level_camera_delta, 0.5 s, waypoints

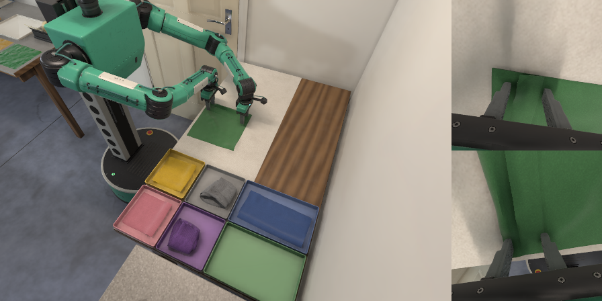R -82 996 1091, 1 100 3, -42 4 -91, 42. L 97 994 991, 1 100 4, -42 4 -91, 48. Base. Camera 1013, 0 79 61, 100 0 0

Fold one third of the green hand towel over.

R498504495502500499481 L497505494501500499478 B500500500
